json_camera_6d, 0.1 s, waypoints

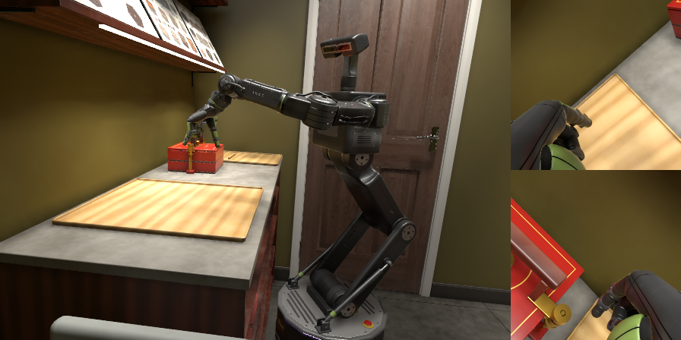R -247 -210 1661, -4 98 21, -99 -1 -11, 22, tips 15 21 124, 16 73 125, 6 43 74, -10 40 66, -21 39 59. L -185 -90 1102, -4 98 21, 98 8 -20, 72, tips 15 12 123, 15 -106 124, 6 -44 74, -10 -40 66, -21 -39 60. Base. Camera 1196, 4 -98 -22
{"right": {"position": [-0.247, -0.210, 1.661], "rotation": [0.108, 0.218, -0.970, -0.993, -0.014, -0.114], "gripper": 0.022, "thumb": [0.015, 0.021, 0.124], "index": [0.016, 0.073, 0.125], "middle": [0.006, 0.043, 0.074], "ring": [-0.010, 0.040, 0.066], "little": [-0.021, 0.039, 0.059]}, "left": {"position": [-0.185, -0.090, 1.102], "rotation": [0.210, -0.202, 0.957, 0.977, 0.083, -0.196], "gripper": 0.072, "thumb": [0.015, 0.012, 0.123], "index": [0.015, -0.106, 0.124], "middle": [0.006, -0.044, 0.074], "ring": [-0.010, -0.040, 0.066], "little": [-0.021, -0.039, 0.060]}, "base": [0.000, 0.000, 0.000]}

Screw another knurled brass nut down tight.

{"right": {"position": [-0.262, -0.201, 1.623], "rotation": [0.131, 0.218, -0.967, -0.991, -0.009, -0.136], "gripper": 0.022, "thumb": [0.015, 0.021, 0.124], "index": [0.016, 0.073, 0.125], "middle": [0.006, 0.043, 0.075], "ring": [-0.010, 0.041, 0.065], "little": [-0.021, 0.039, 0.059]}, "left": {"position": [-0.185, -0.090, 1.102], "rotation": [0.201, -0.198, 0.959, 0.979, 0.085, -0.187], "gripper": 0.072, "thumb": [0.015, 0.012, 0.123], "index": [0.015, -0.106, 0.124], "middle": [0.006, -0.043, 0.075], "ring": [-0.010, -0.040, 0.066], "little": [-0.021, -0.039, 0.060]}, "base": [0.000, 0.000, -0.055]}
